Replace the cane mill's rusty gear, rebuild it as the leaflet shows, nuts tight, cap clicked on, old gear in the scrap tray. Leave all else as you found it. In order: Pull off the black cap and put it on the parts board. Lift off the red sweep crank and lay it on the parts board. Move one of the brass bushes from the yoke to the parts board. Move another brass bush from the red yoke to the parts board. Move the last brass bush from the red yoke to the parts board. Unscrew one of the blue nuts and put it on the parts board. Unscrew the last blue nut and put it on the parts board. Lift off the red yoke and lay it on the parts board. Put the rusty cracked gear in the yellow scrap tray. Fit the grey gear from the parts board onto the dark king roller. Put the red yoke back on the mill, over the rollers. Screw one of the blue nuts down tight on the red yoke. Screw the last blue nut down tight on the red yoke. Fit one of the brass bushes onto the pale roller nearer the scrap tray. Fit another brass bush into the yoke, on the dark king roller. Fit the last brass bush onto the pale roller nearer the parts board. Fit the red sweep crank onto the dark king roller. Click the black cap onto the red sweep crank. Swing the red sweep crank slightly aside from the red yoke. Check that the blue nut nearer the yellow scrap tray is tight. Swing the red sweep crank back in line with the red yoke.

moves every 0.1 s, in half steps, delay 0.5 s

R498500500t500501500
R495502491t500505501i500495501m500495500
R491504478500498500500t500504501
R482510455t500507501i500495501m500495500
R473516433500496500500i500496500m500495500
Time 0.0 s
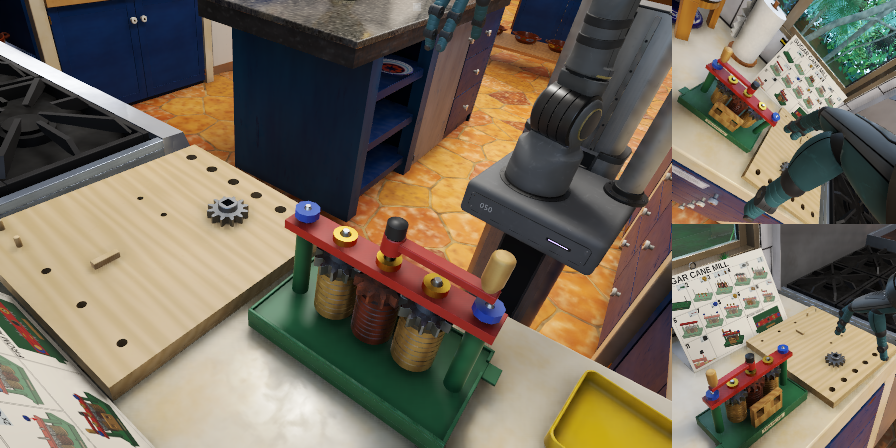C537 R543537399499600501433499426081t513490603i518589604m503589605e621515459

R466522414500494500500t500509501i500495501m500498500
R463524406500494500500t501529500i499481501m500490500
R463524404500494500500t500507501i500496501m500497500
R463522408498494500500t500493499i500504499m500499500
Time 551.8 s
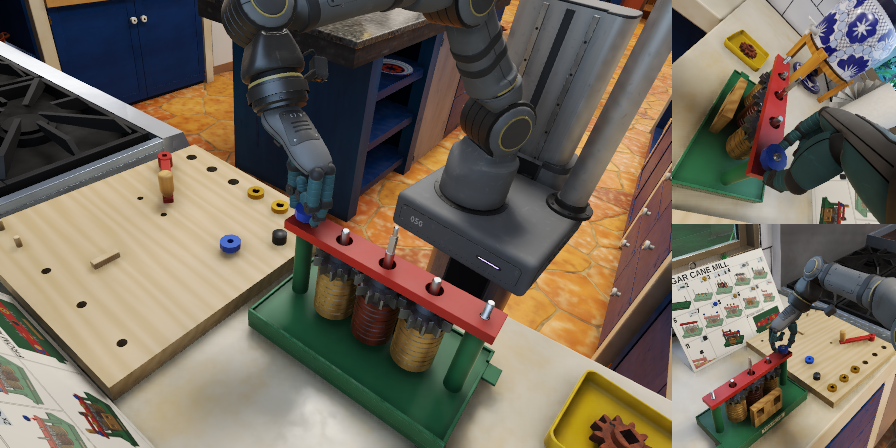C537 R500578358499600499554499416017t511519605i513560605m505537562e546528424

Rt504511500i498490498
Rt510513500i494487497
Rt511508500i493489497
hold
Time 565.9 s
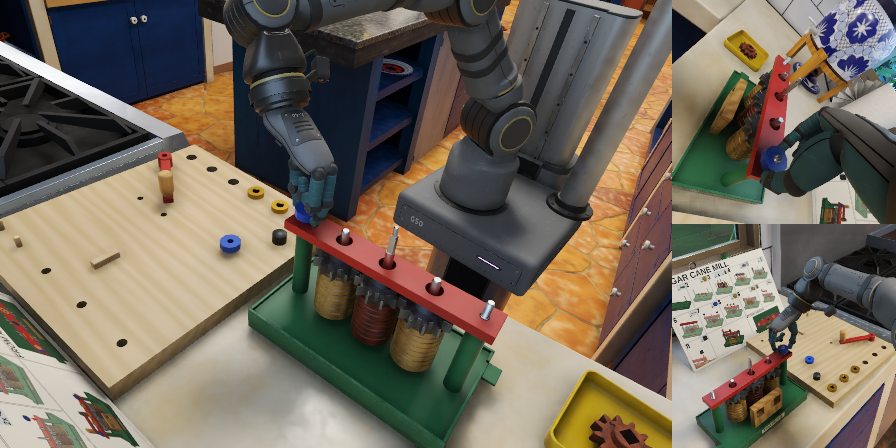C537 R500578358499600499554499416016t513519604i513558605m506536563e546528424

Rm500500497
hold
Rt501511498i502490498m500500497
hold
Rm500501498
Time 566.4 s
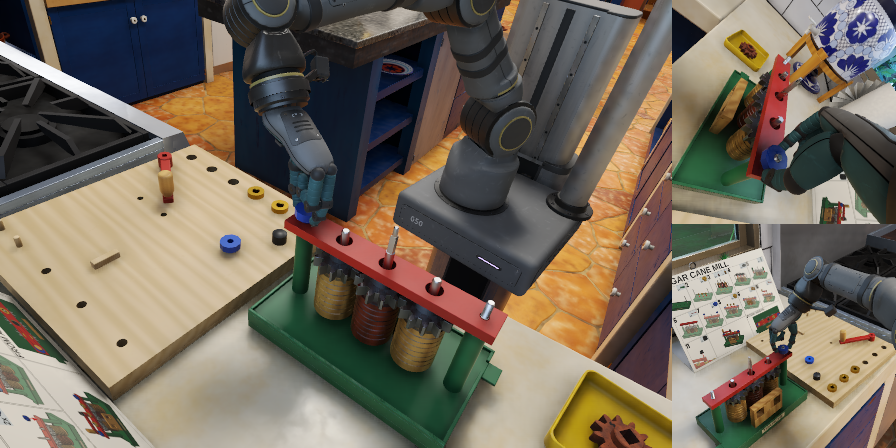C537 R500578358499600499554499416014t513520604i512558605m506537558e546528424

Rt501512497i501490497
Rm500501499
Ri501489497
Ri502489497
hold
Rt501513497
hold
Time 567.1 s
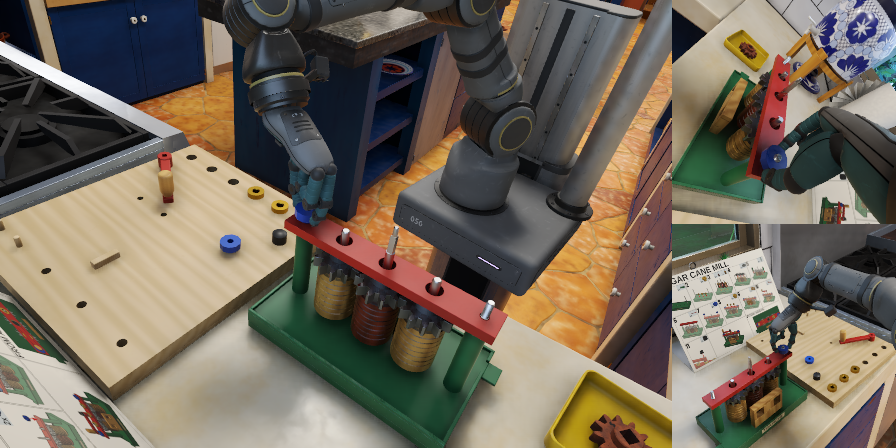C537 R500578358499600499554499416014t512520604i513557605m506538553e546528424

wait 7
R500500500500506500500
R500500500500518500500
R500500500500530500500
R500498500500538500500
R500498500500538500500
R500500500500538500500t503511498i501491498
R500500500500538500500t503507499i500495499
R500500500500538502500t505506499m500500501
R500498500500538502500t505508499i500494499
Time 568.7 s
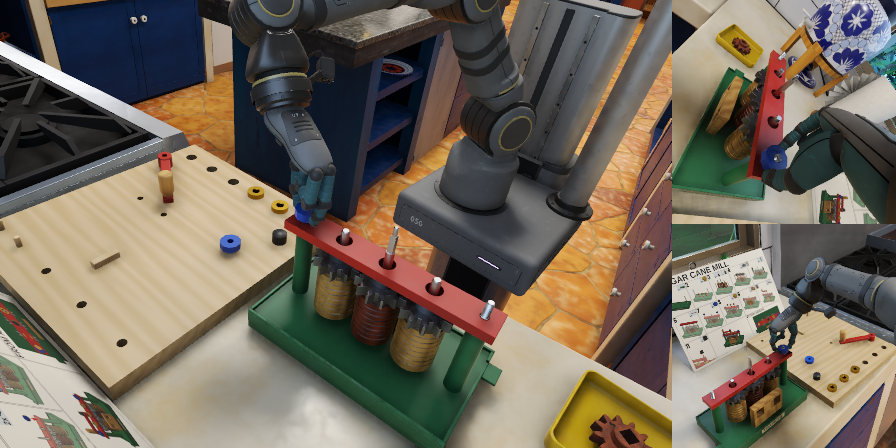C537 R500578358499600499546499411014t512520604i513557605m506538553e548526425

R500498500500538500500t505509498i500493498
R498498500500538500500t504510498i500492498m500500499
R498500500500538500500t505512497i501490497
R500500500500534500500t505513497i501489497
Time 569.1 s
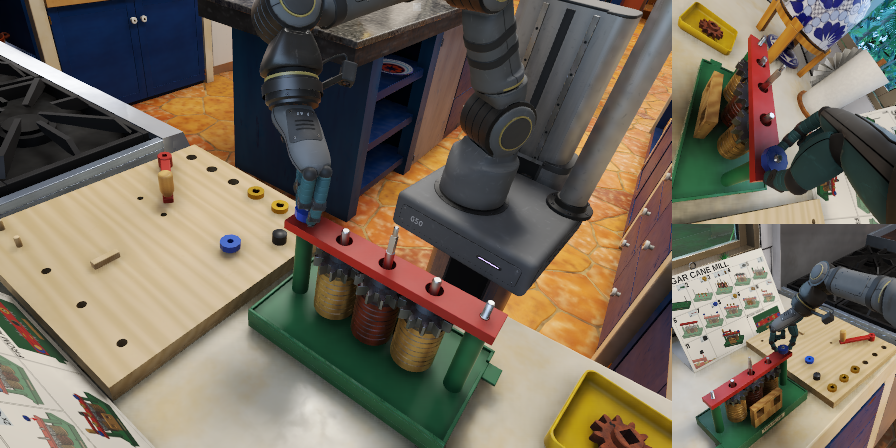C537 R500578358499600499524499403014t510521604i514557605m506538553e553523427

R502498500500526500500t505513497
R500498500500518500500
R500498500500514500500t507512497
R500498500500512500500
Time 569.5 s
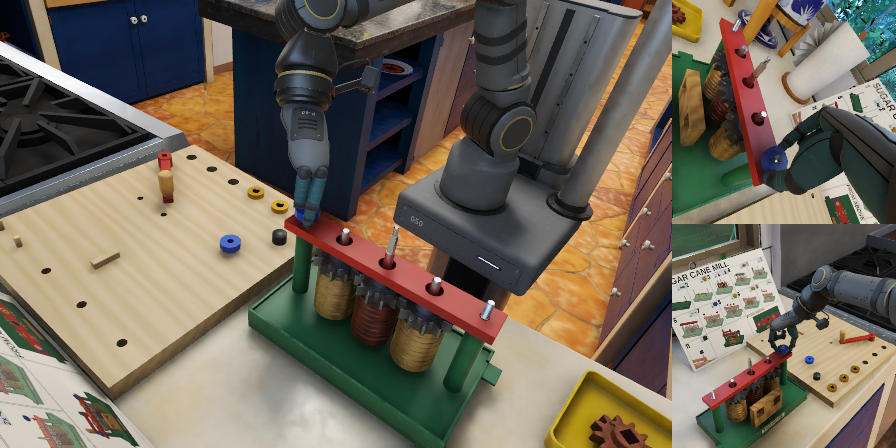C537 R500578358498600499504500400015t510520604i513557605m506538554e559520429

R502498498500512500500
R500498500500512500500
R500498500500512500500
R500498500500512500500
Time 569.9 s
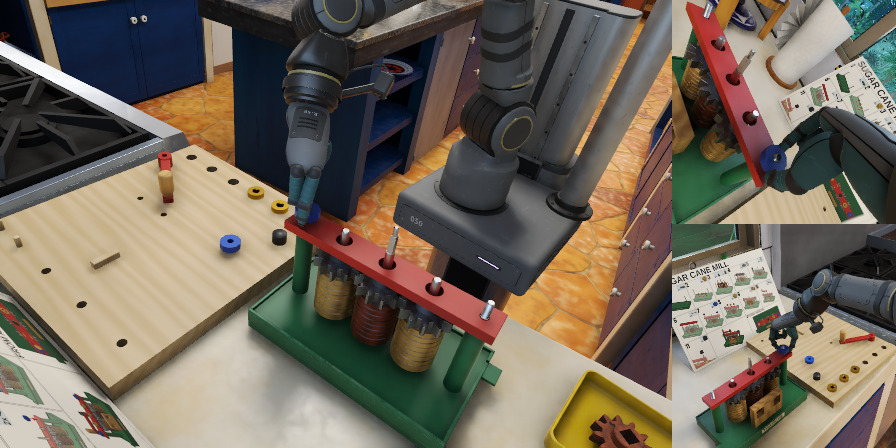C537 R500578358498600500484499401013t510521604i513556605m506538553e563518430

R500498498500512500500
R502498498500512500500
R500498500500512500500t508512497i501491498
R500498500500514500500
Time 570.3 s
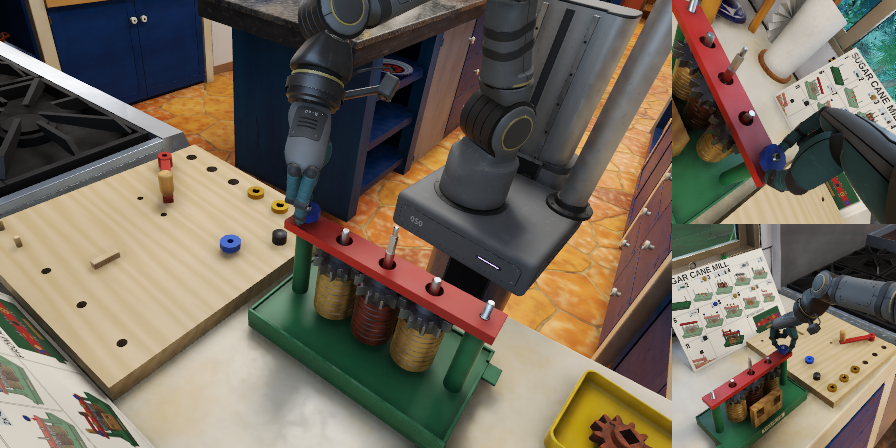C537 R500578358498600500476499403013t510521604i513556605m506538553e564518430

R500498498500514500500
R502498498500512500500
R502498498500512500500
R500498498502512500500
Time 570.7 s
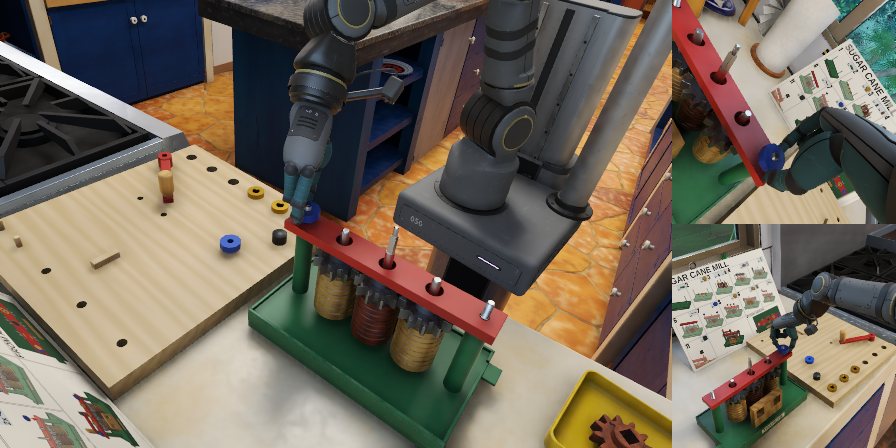C537 R499578358498600500469499405013t510522604i513556605m506538553e565517431

R500498498502512500500
R500498498500510498500
hold
R502498498500502500500
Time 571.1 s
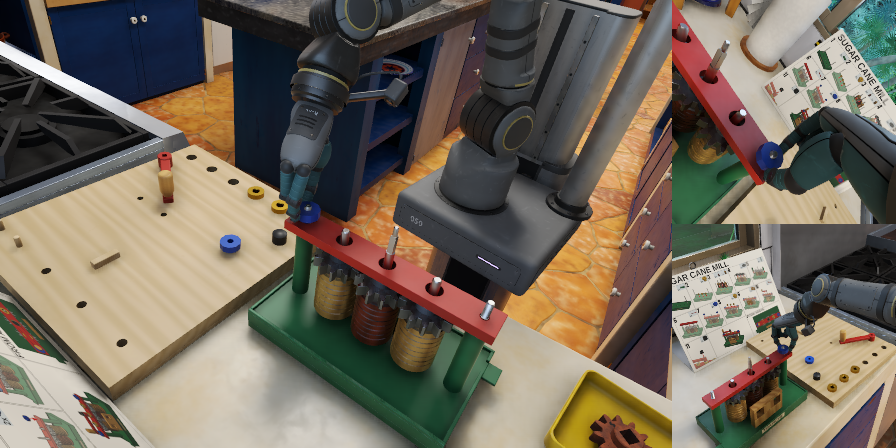C537 R499578358498600500461499408011t511522604i513555605m506538553e567517431

hold
hold
R503498496500502500500
R502498498500520500500
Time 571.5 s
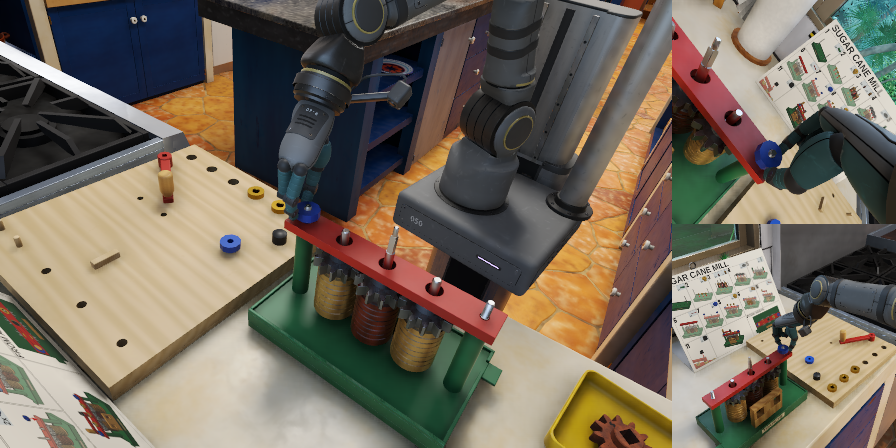C537 R498578359498600500455499411010t512523604i513554604m506538553e567517431

R502498500500542498500
R500498500500558498500
R500498500500562500500
R502498498500566500500
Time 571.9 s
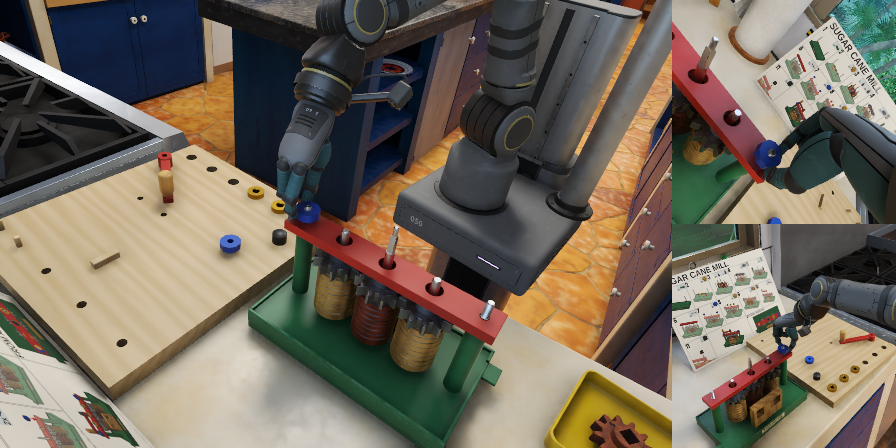C537 R498578359498600500454499411010t512523604i513554604m506538553e568517431

R502498498500568500500t502510498i501493498
R500498500500572500500t502510498
R500498500502572502500
R500498500502578502500t505509498i501494498
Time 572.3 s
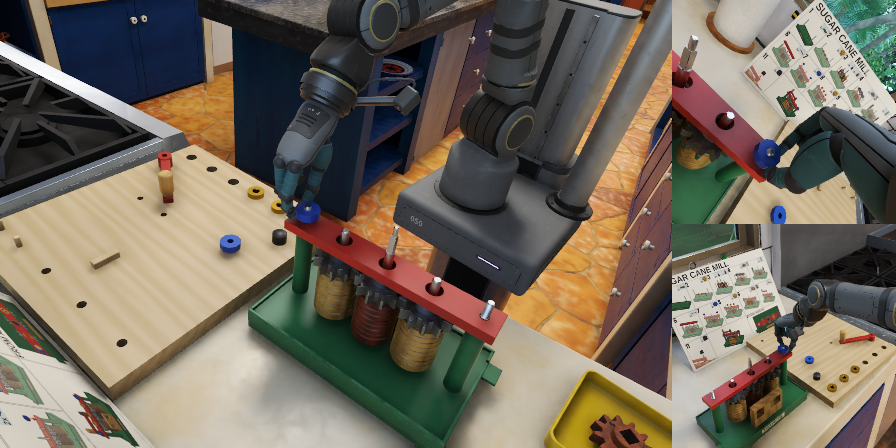C537 R498578359499600500437500422008t512525603i513552604m506538553e570516431

R502498500500586502500i501495499
R502498500500590500500i501496499
R504498501500592500500t505506498i500496499
R504498501502592500500t505506499
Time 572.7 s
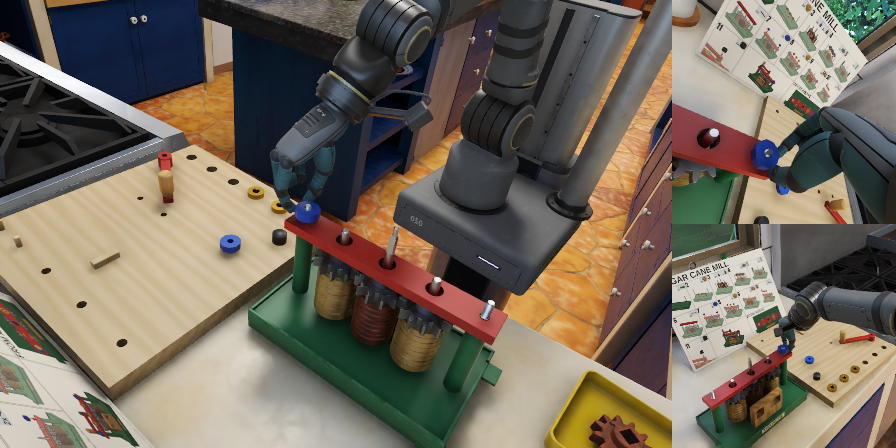C537 R498578360500600501411500454003t509528603i514549603m506538553e572516431

R504498501502592502500i500497499
R504500501502592500500
R506500499502592500500t505505499i500497499
R506500501500590500500i500496499
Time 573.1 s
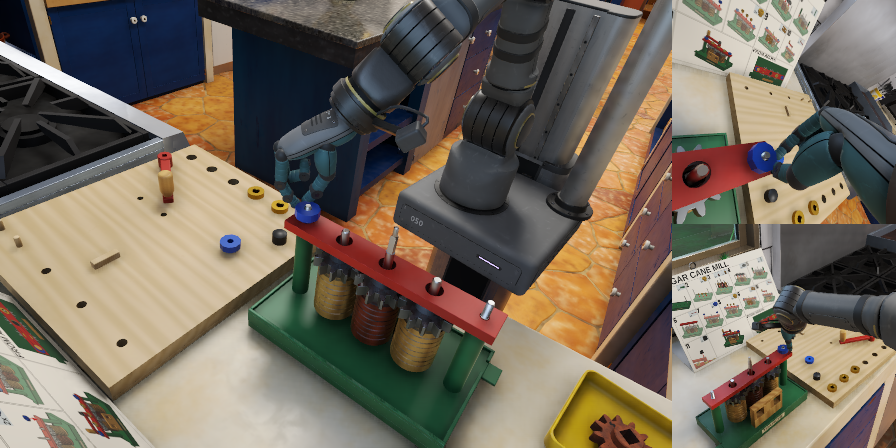C537 R498578361500600501400500502000t508532602i514545602m506538553e570517426

R504500499502564500500
R498500500500500500500i501495499
hold
Rt506503499
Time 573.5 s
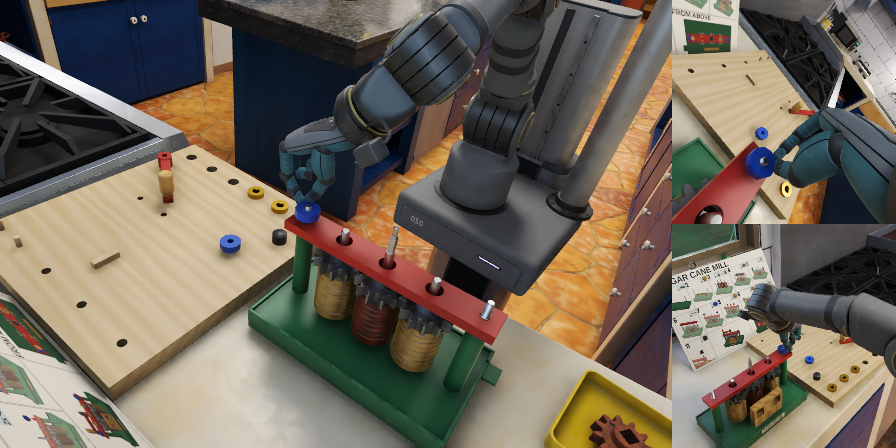C537 R499578362500600501416500554000t508535602i514543602m506538553e565522416

Rt505504499i501495498
hold
R498500500
Rt505501500i500498499m500500501
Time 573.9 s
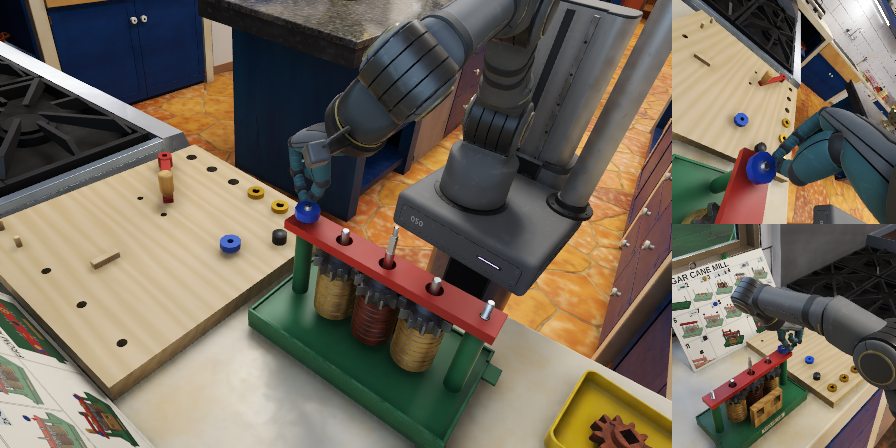C537 R499578362500600501442500581000t508538601i514544603m506538553e561527408

Rt504492502i498507501m500499504
Rt504482503i498517502m500499508
Rt504479503i498518502m500499505
Rt505477503
Rt506476502m499500502
Rt508476502m499500503
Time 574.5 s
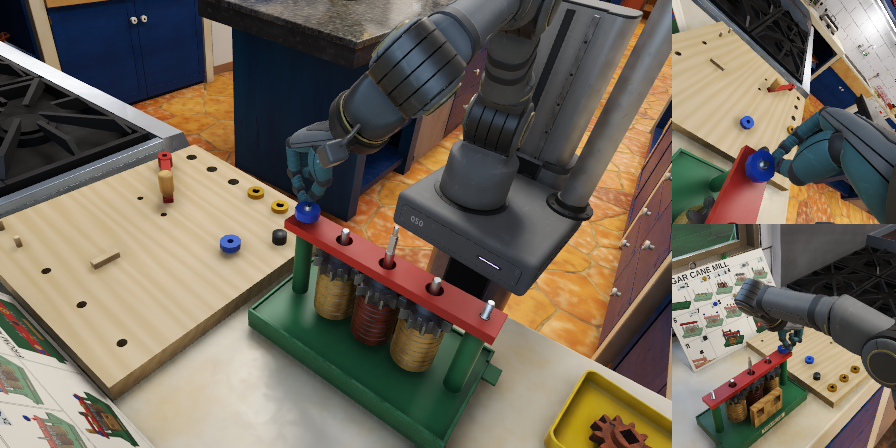C537 R499578362500600500434500575000t509537602i515543603m506538553e562525410

Rt509475502i500501500
Rt510475502
Rt512474502
Rt513474501
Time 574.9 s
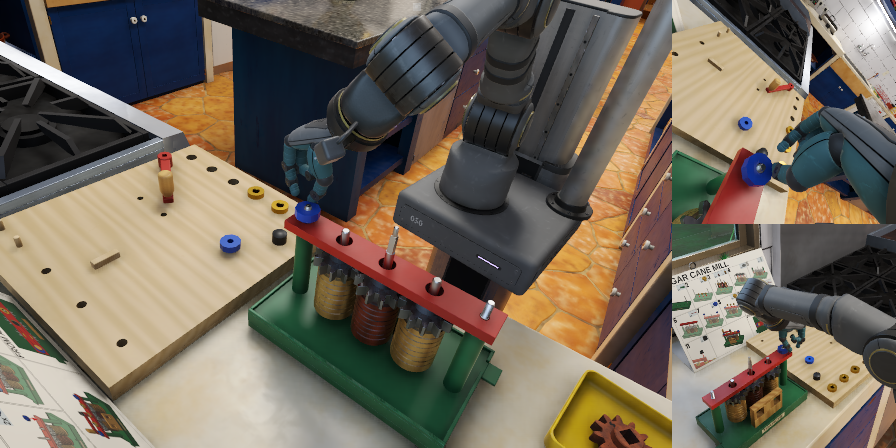C537 R499578363500600501434500575006t508530602i513560605m506536559e562525410

Rt514473501
Rt515473500
Rt516473500
Rt513488498
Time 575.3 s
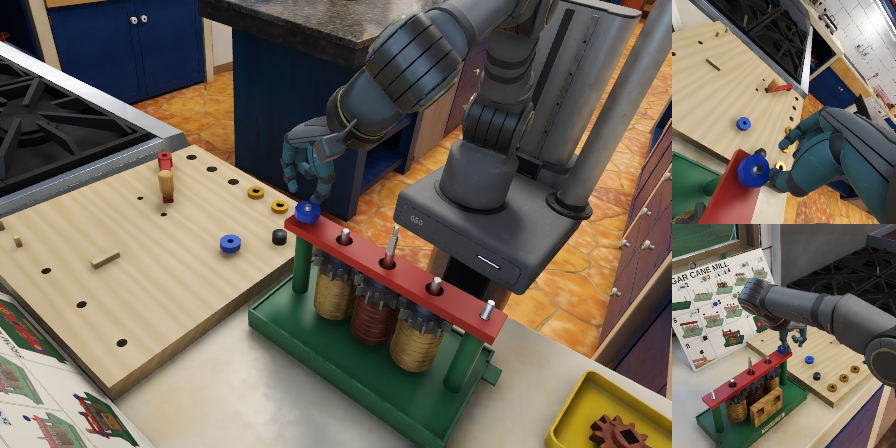C537 R499578364500600501434500575013t508524602i513563605m505536562e562525411

Rt496511501
Rt490519501
Rt491518501
Rt494511500
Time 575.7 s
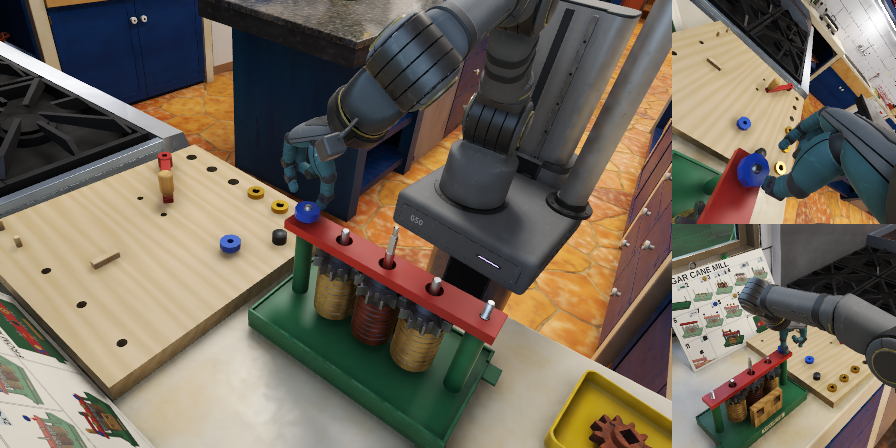C537 R499578363500600500434500575030t512507605i513563605m505536562e562525411

Rt496511500
Rt497511499
Rt498512499
Rt501511499
